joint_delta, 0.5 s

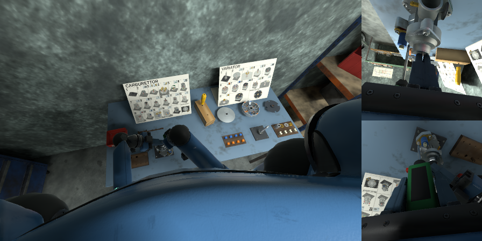R joints -42 -11 133 -4 -104 10, 333 -7 252, 28 17 -95, -51 86 0, 46. L joints 1 -11 102 51 -91 -90, 368 50 152, 0 -77 -63, 100 0 0, 2. Torso joints 844. Base. Camera 91 -13 931, 45 -9 -89, -20 -98 0

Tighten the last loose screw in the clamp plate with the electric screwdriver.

R497490498498519503486 L498500496496503501504 B500500500
